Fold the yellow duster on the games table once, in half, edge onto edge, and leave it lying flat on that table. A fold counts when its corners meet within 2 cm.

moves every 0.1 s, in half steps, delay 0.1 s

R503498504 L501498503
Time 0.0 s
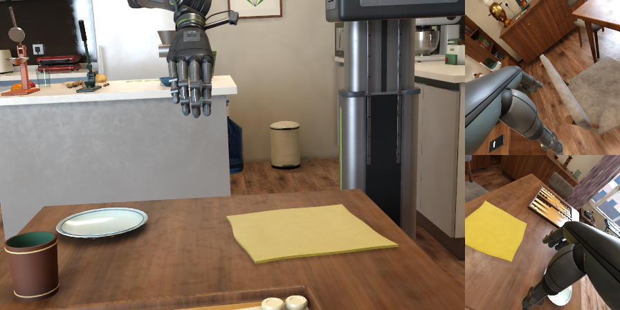C512 R483533542500600500505500400114t518487647i525624648m505625649r485625645l467623622e442462643 L687541479500600500495500600114t518513647i525376648m505376649r485375645l467377622e700527579

R515504496500498500500
R541516485497496501500
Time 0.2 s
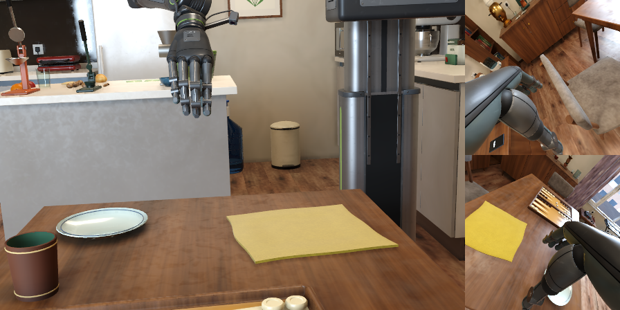C512 R483533542500600500505500400114t518487647i525624648m505625649r485625645l467623622e442462643 L687541479500600500495500600114t518513647i525376648m505376649r485375645l467377622e700527579

R565530474496494500500
R579540468496492500500
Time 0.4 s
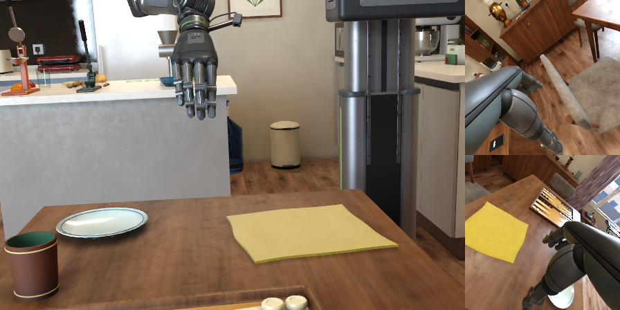C512 R487535541500600500506500400114t518487647i525624648m505625649r485625645l467623622e443468643 L687541479500600500495500600114t518513647i525376648m505376649r485375645l467377622e700527579

R582546465496492500500 L504500502
R584552466496492500500
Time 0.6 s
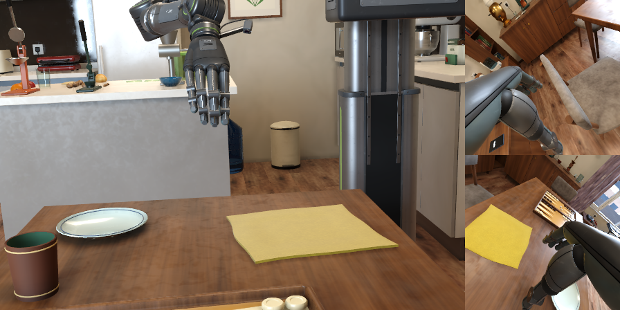C512 R493538538500600498508498400114t518487647i525624648m505625649r485625645l467623622e448483641 L687541479500600500495500600114t518513647i525376648m505376649r485375645l467377622e700527579

R584558466496492500500
R586568467496492500500
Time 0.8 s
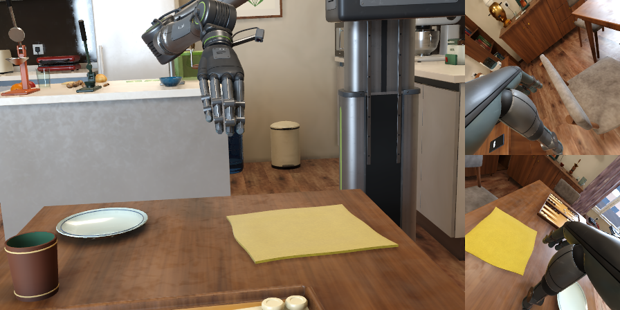C512 R500543535500600497511497401114t518487647i525624648m505625649r485625645l467623622e456499638 L687541479500600500495500600114t518513647i525376648m505376649r485375645l467377622e700527579

R584578466496492500500
R584588466497492501500
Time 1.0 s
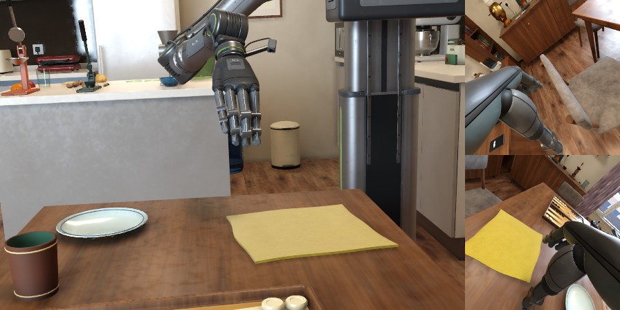C512 R507549532501600496513496401114t518487647i525624648m505625649r485625645l467623622e466512636 L688541479500600500495500600114t518513647i525376648m505376649r485375645l467377622e700527579

R580592466497492501500
R573596472497494501500
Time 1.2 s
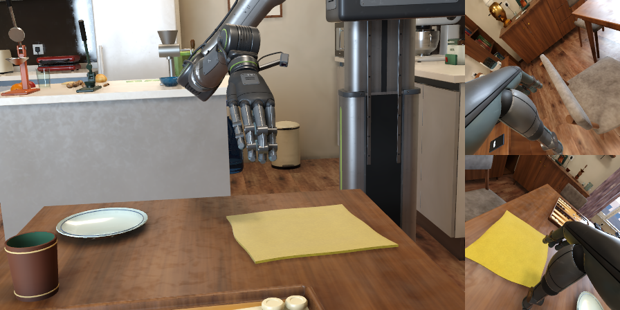C512 R514557528501600495515495401114t518487647i525624648m505625649r485625645l467623622e478524634 L688541479500600500495500600114t518513647i525376648m505376649r485375645l467377622e700527579

R561596477496494500500
R549590482
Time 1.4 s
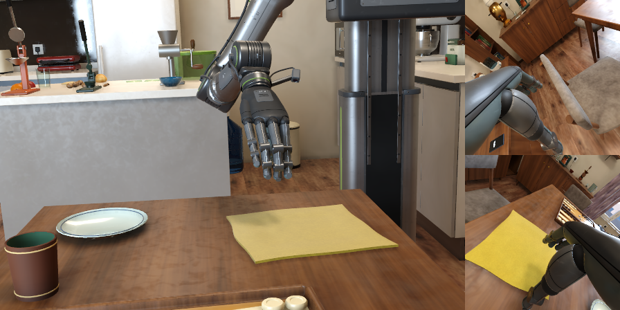C512 R520565526501600495517495402114t518487647i525624648m505625649r485625645l467623622e490533633 L688541479500600500495500600114t518513647i525376648m505376649r485375645l467377622e700527579

R538578488496496498500
R527564491
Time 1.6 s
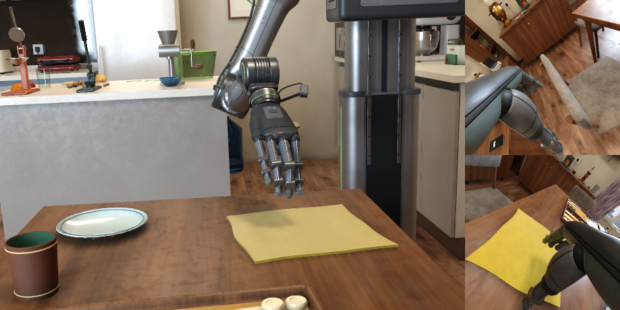C512 R524573524501600494519494402114t518487647i525624648m505625649r485625645l467623622e499538634 L688541479500600500495500600114t518513647i525376648m505376649r485375645l467377622e700527579

R519552494498498499500
R513534497
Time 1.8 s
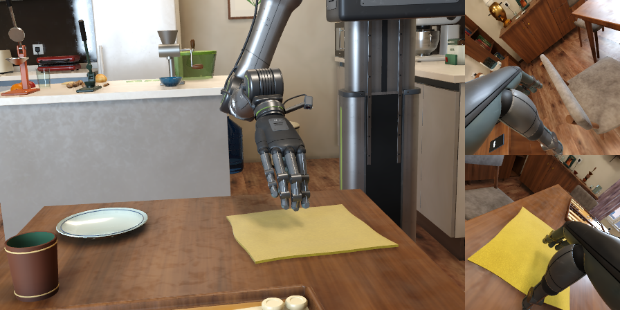C512 R527579523502600494519493402114t518487647i525624648m505625649r485625645l467623622e504540634 L688541479500600500495500600114t518513647i525376648m505376649r485375645l467377622e700527579

hold
hold
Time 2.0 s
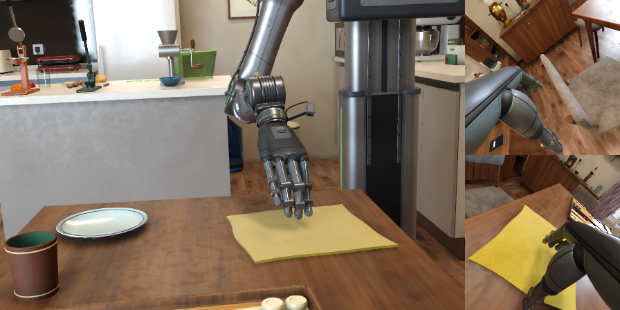C512 R528582523502600494520493402114t518487647i525624648m505625649r485625645l467623622e507542634 L688541479500600500495500600114t518513647i525376648m505376649r485375645l467377622e700527579

hold
hold
hold
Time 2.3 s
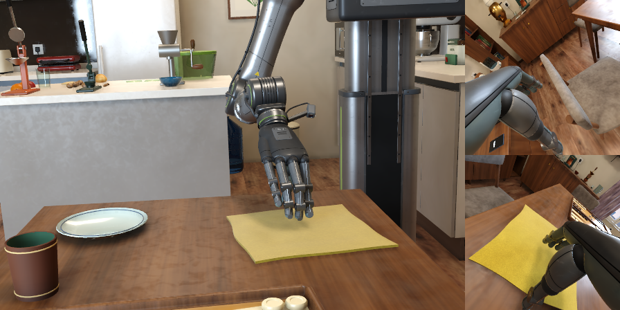C512 R528582523502600493520493402114t518487647i525624648m505625649r485625645l467623622e508542634 L688541479500600500495500600114t518513647i525376648m505376649r485375645l467377622e700527579

hold
R501496503
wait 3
R499498502
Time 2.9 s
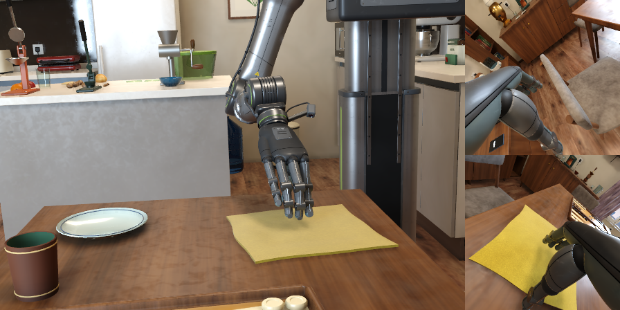C512 R528582523502600493520493402114t518487647i525624648m505625649r485625645l467623622e508542635 L688541479500600500495500600114t518513647i525376648m505376649r485375645l467377622e700527579

R497502505
R494504508
R493506510
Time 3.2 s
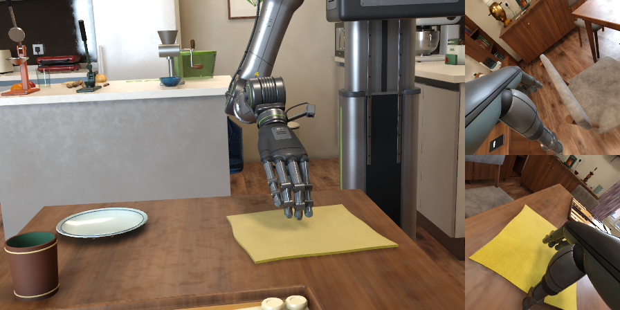C512 R527582523502600493520493402114t518487647i525624648m505625649r485625645l467623622e508542635 L688541479500600500495500600114t518513647i525376648m505376649r485375645l467377622e700527579

R491506509
R493506510
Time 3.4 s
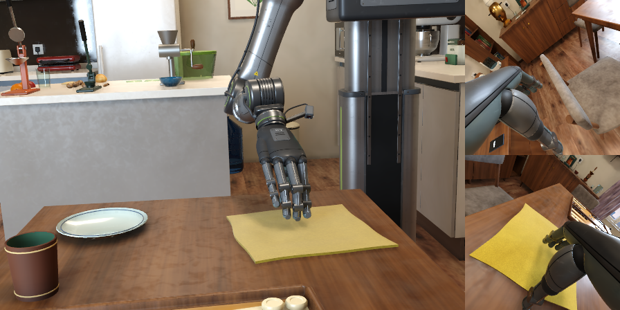C512 R527583524502600493520493402114t518487647i525624648m505625649r485625645l467623622e507542636 L688541479500600500495500600114t518513647i525376648m505376649r485375645l467377622e700527579

R495508506
R498510504
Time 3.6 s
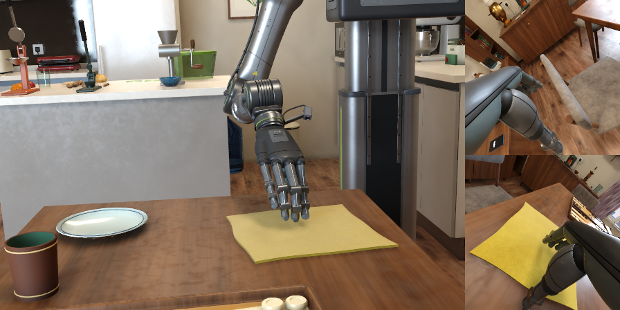C512 R526584524502600493520493402114t518487647i525624648m505625649r485625645l467623622e507541636 L688541479500600500495500600114t518513647i525376648m505376649r485375645l467377622e700527579

R499512502
R501512503
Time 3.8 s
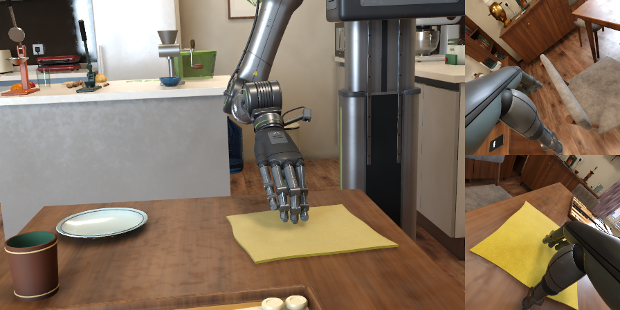C512 R526585524502600493520493402114t518487647i525624648m505625649r485625645l467623622e507541637 L688541479500600500495500600114t518513647i525376648m505376649r485375645l467377622e700527579

R501514503
R501514503
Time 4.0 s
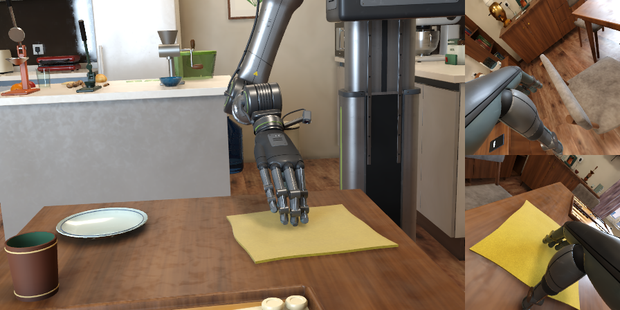C512 R526586525502600493520493402114t518487647i525624648m505625649r485625645l467623622e507541637 L688541479500600500495500600114t518513647i525376648m505376649r485375645l467377622e700527579

R501498503
hold
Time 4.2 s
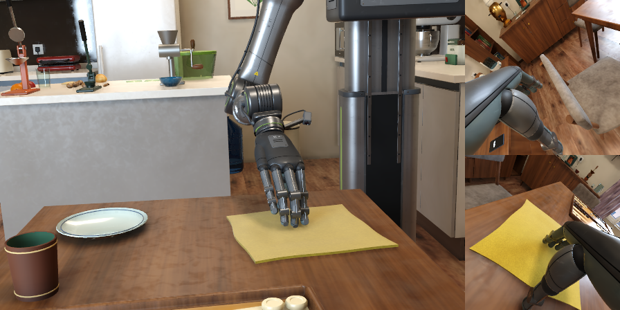C512 R526586524502600494520494402114t517487647i525624648m505625649r485625645l467623622e507542637 L688541479500600500495500600114t518513647i525376648m505376649r485375645l467377622e700527579

hold
hold
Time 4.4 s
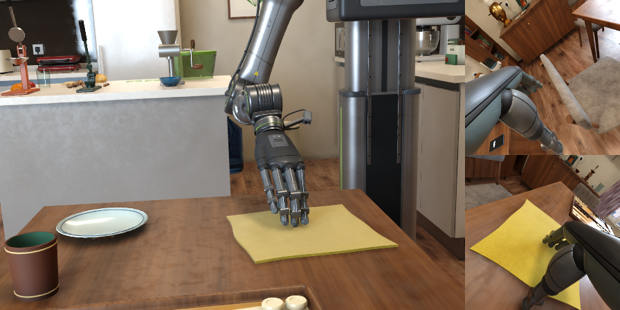C512 R526586525502600494520494402114t517487647i525624648m505625649r485625645l467623622e507542637 L688541479500600500495500600114t518513647i525376648m505376649r485375645l467377622e700527579

hold
Rt501500500
hold
R503498495
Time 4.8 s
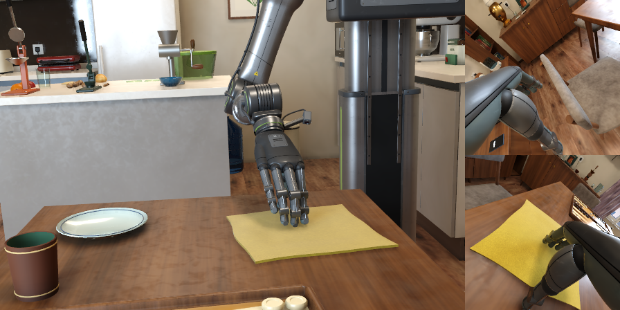C512 R526586525502600494520493402114t518487647i525624648m505625649r485625645l467623622e507542637 L688541479500600500495500600114t518513647i525376648m505376649r485375645l467377622e700527579

R505498487
R506498479
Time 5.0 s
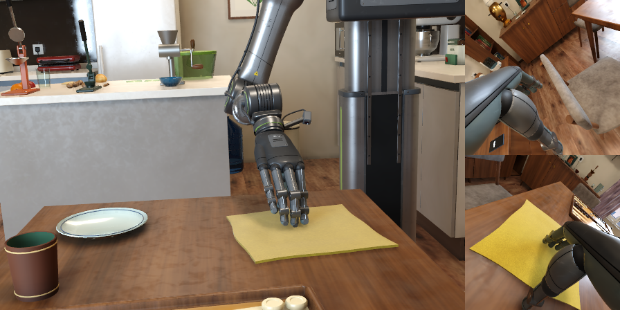C512 R526586524502600494520493402114t518486647i525624648m505625649r485625645l467623622e507542637 L688541479500600500495500600114t518513647i525376648m505376649r485375645l467377622e700527579

R507498472
R505498471
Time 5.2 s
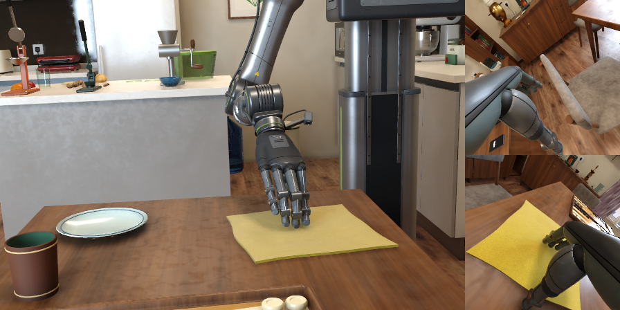C512 R526586522502600494520494402114t518486647i525624648m505625649r485625645l467623622e508542635 L688541479500600500495500600114t518513647i525376648m505376649r485375645l467377622e700527579

R506498474t500502501
R505498482
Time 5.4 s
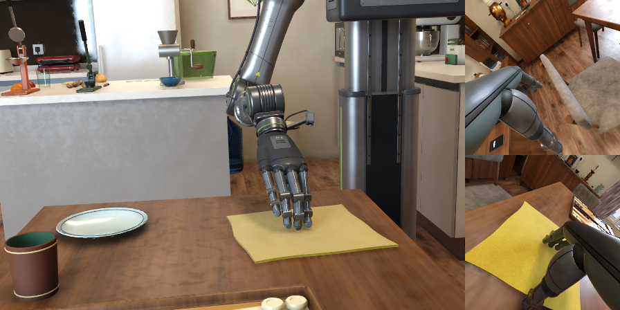C512 R527586520502600494520494402114t518486646i525624648m505625649r485625645l467623622e508542632 L688541479500600500495500600114t518513647i525376648m505376649r485375645l467377622e700527579

hold
hold
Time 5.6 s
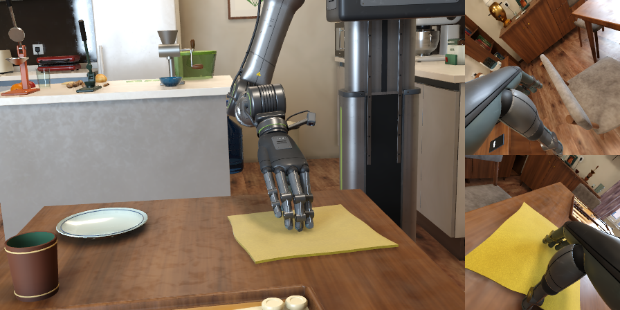C512 R527586518502600494520493402114t518487647i525624648m505625649r485625645l467623622e509542630 L688541479500600500495500600114t518513647i525376648m505376649r485375645l467377622e700527579

Rt500502501
hold
hold
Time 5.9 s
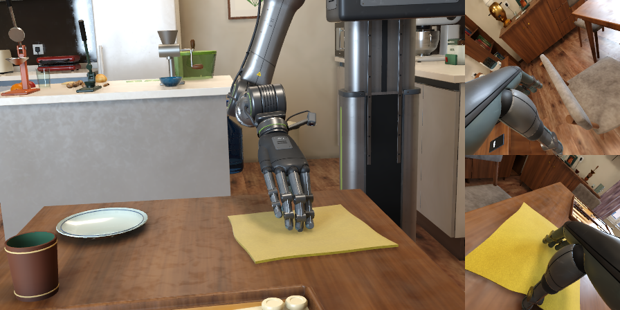C512 R527586518502600494520493402114t518487647i525624648m505625649r485625645l467623622e509542630 L688541479500600500495500600114t518513647i525376648m505376649r485375645l467377622e700527579

hold
R498496504493500501500t500507501i500498501m500498500r500498500l500498501
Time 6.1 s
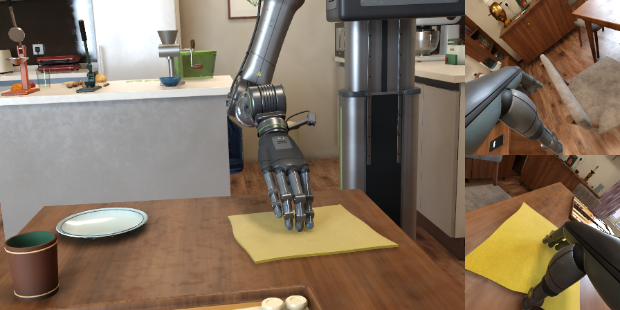C512 R527586518502600494520493402114t518487647i525624648m505625649r485625645l467623622e509542630 L688541479500600500495500600114t518513647i525376648m505376649r485375645l467377622e700527579

R497494505487500500500t500509501i500495501m500495500r500495500l500497502
R495494509485500499500m500495500
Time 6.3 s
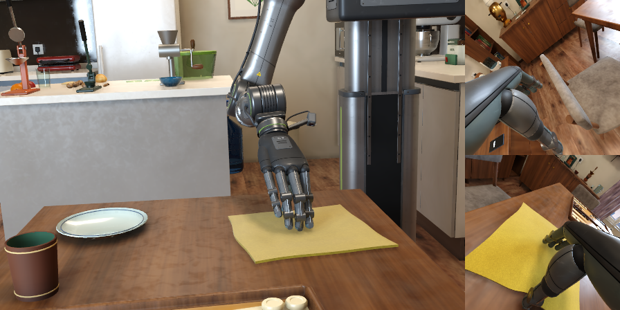C512 R527586518502600492520492402114t518490647i525623649m505624649r485624645l467622623e509542630 L688541479500600500495500600114t518513647i525376648m505376649r485375645l467377622e700527579

R495494509487500498500t500508501i500495500m500495500r500495500
R498496508490500497500t499508501i500496500m500495500r500495500l500497502
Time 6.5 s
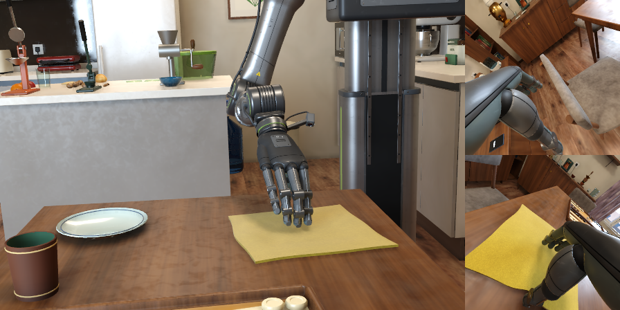C512 R527585518502599488520488403109t519492647i525619650m505620649r485620645l467620624e509542633 L688541479500600500495500600114t518513647i525376648m505376649r485375645l467377622e700527579

R498498508490500497500t499508501i500496500m500495500r500495500l500496502
R498498508489500499500i500496500m500495500r500495500
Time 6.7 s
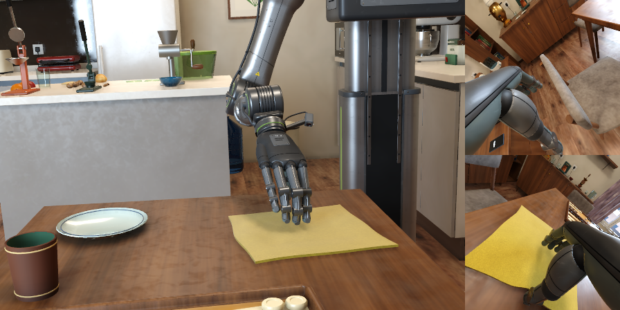C512 R527584519503599486519486403104t518494648i525616649m505617649r485617645l467618625e508542635 L688541479500600500495500600114t518513647i525376648m505376649r485375645l467377622e700527579

R497496510489498499500t499507501i500496500m500495500r500495500
R499496511487498498500t499507500i500496499m500495500r500495500l500497502
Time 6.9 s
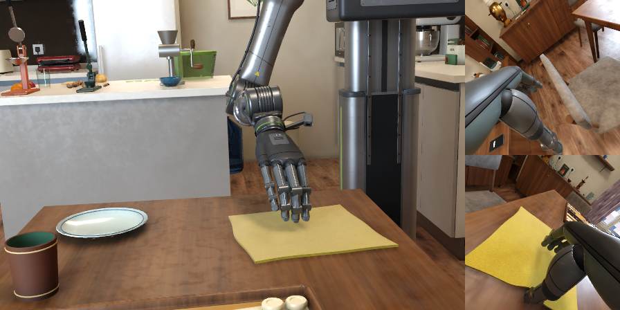C512 R526584519503599484519484403100t519496648i525613650m505614649r485614645l467616626e508542636 L688541479500600500495500600114t518513647i525376648m505376649r485375645l467377622e700527579

R499496511487500498500i500496500m500495500r500495500l500496502
R499496511488500496500t499506500i500496500m500495500r500495500l500496502
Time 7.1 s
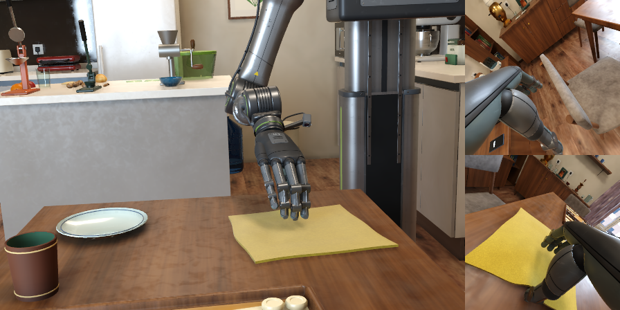C512 R526584520503598481520481404094t518499648i525610649m505611649r485611645l467613627e507542638 L688541479500600500495500600114t518513647i525376648m505376649r485375645l467377622e700527579

R500496509488500496500t500507500i500494500m500495500r500495500l500495502
R499496511487500498500t500507500m500495500r500495500
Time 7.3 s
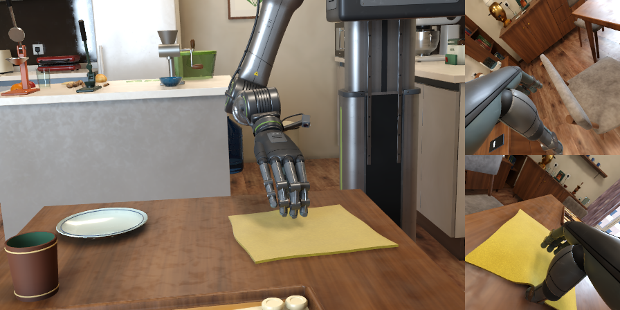C512 R526583521504598478520478404088t518501648i525608649m505608649r485608645l467611628e507542640 L688541479500600500495500600114t518513647i525376648m505376649r485375645l467377622e700527579

R499494511487500498500t500507500i500495500m500495500r500495500l501495501
R499494511489500499500t500507500i500494500m500495500r500495500l501495501
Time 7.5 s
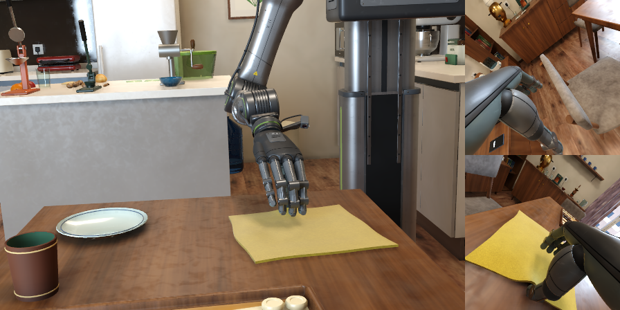C512 R526583521505597475519475405081t518505648i525604649m505604649r485605645l467608630e507541643 L688541479500600500495500600114t518513647i525376648m505376649r485375645l467377622e700527579

R499494511490500497500t500506500m500495500r500495500l500495500
R499494511490500497500t500506500i500495500m500495500r500495500l500496500
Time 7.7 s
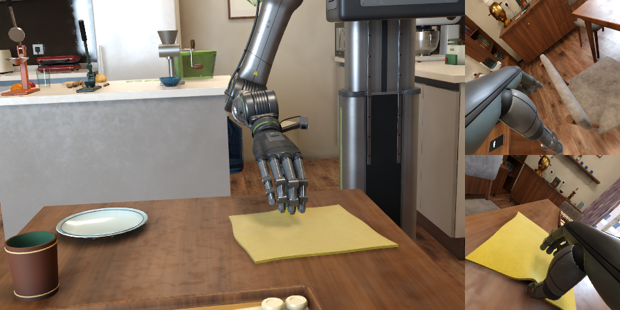C512 R526582522505596472519472406073t518509648i525600649m505601649r485601645l468604630e507541645 L688541479500600500495500600114t518513647i525376648m505376649r485375645l467377622e700527579

R500494509490500497500t500505500i500495500m500495500r500495500l500496500
R500496509489500499500t500505500i500495500m500495500r500495500l500496500
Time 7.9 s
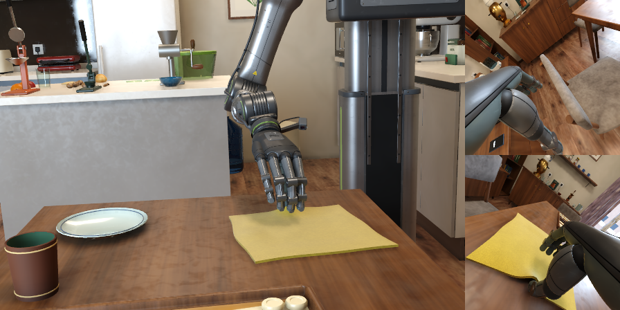C512 R526582523506595470519469407067t518513648i525598649m505598649r485598645l467601630e507541647 L688541479500600500495500600114t518513647i525376648m505376649r485375645l467377622e700527579

R500496509489500499500t500504500i500495500m500495500r500495500l500496500
R499498511490500497500t500504500i500495500m500495500r500495500l500496500
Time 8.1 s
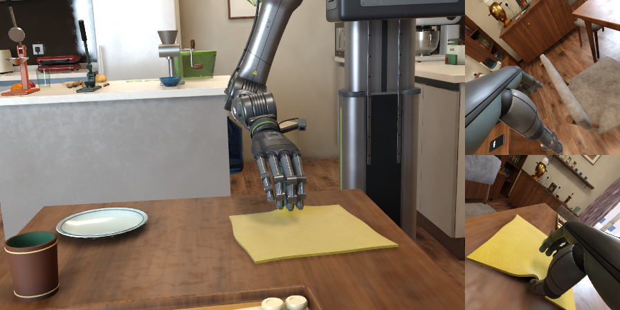C512 R526582523506594467519466408061t518516648i525594649m505595649r485595645l468598630e507541648 L688541479500600500495500600114t518513647i525376648m505376649r485375645l467377622e700527579

R500496509492500498500t500504500i500495500m500495500r500495500l500496500
R498498508492500498500t500504500i500495500m500495500r500495500l500496500
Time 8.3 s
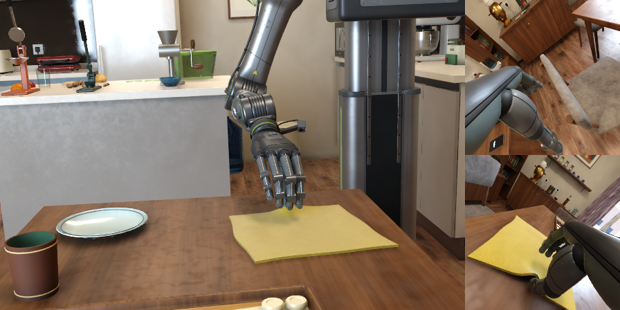C512 R526582524507593464519464409056t518518648i525591649m505592649r485592645l467596630e507541650 L688541479500600500495500600114t518513647i525376648m505376649r485375645l467377622e700527579

R498498508492500498500t500504500i500495500m500495500r500495500l500496500
R499500511494500499500t500504500i500495500m500495500r500495500l500496500
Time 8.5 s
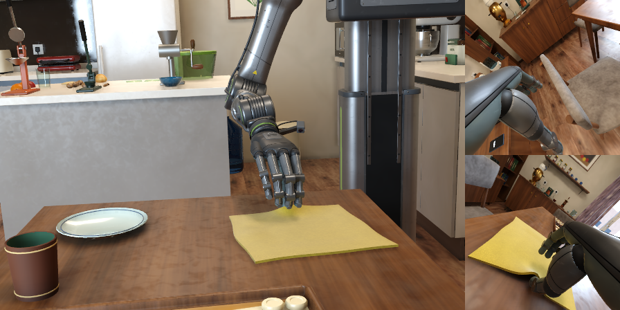C512 R525581524507592462519462410050t518520648i525588649m505589649r485589645l467593630e507541652 L688541479500600500495500600114t518513647i525376648m505376649r485375645l467377622e700527579

R499500511494500499500t500504500i500495500m500495500r500495500l500496500
R500500509494500499500t500504500i500495500m500495500r500495500l500496500
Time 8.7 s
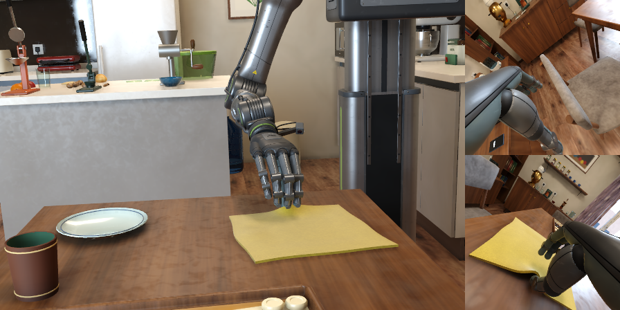C512 R525582525508592461518460410045t518522648i525585649m505586649r485586645l467590630e507540653 L688541479500600500495500600114t518513647i525376648m505376649r485375645l467377622e700527579

R498500508494500499500t500504500i500495500m500495500r500495500l500496500
R499500506494500499500t500504500i500495500m500495500r500495500l500496500
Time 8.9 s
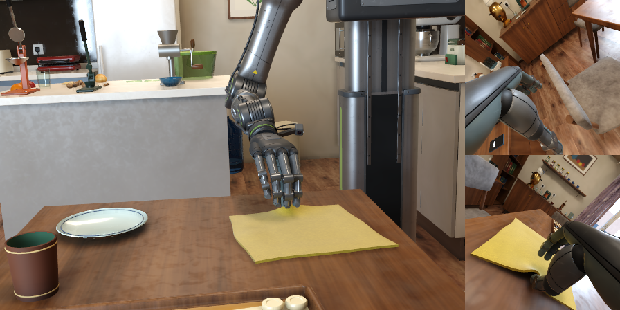C512 R525582525508591459518458411040t518525648i525582649m505582649r485583645l467588630e507540654 L688541479500600500495500600114t518513647i525376648m505376649r485375645l467377622e700527579

R500502504t500504500i500495500m500495500r500495500l500496500
Rt500504500i500495500m500495500r500495500l500495500
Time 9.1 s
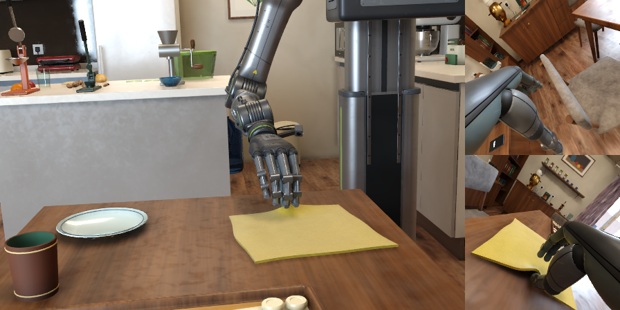C512 R525582526508590457518457412034t518527648i525579649m505579649r485580645l467585630e507540655 L688541479500600500495500600114t518513647i525376648m505376649r485375645l467377622e700527579

R502502501t500504500i500495500m500495500r500495500l500495500
Rt500504500i500495500m500495500r500495500l500495500
